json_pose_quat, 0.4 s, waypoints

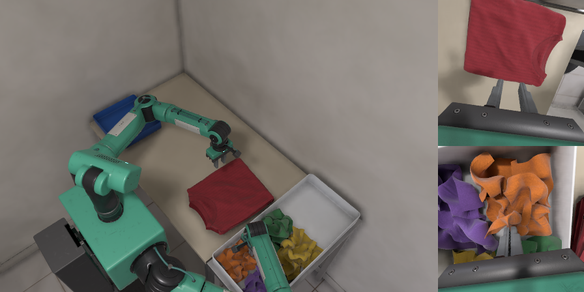R 454 -271 64, 0 1 -100, 1 100 1, 2. L 560 68 254, 0 0 -100, -100 0 0, 30. Base. Camera -27 -627 1543, 39 47 -79, 76 -64 0
{"right": {"position": [0.454, -0.271, 0.064], "rotation": [0.001, -0.003, -1.000, -0.003], "gripper": 0.002}, "left": {"position": [0.560, 0.068, 0.254], "rotation": [0.000, -0.706, 0.708, -0.001], "gripper": 0.030}, "base": [0.000, 0.000, 0.000]}

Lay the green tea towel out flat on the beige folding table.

{"right": {"rotation": [0.002, -0.004, -1.000, -0.003], "gripper": 0.025}}
